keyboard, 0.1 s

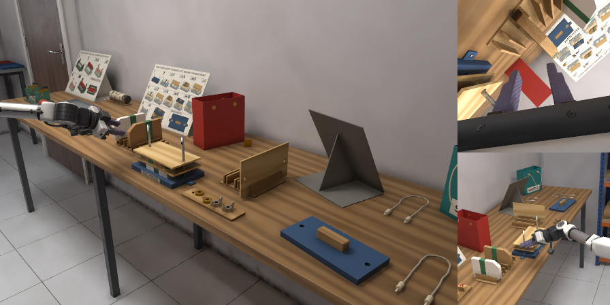R -404 419 1312, 49 45 74, -50 -55 67, 37. Base. Camera 550, 0 37 93, 100 1 0

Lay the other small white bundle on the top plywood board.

> a7 r12 w19 k4 q4 l1
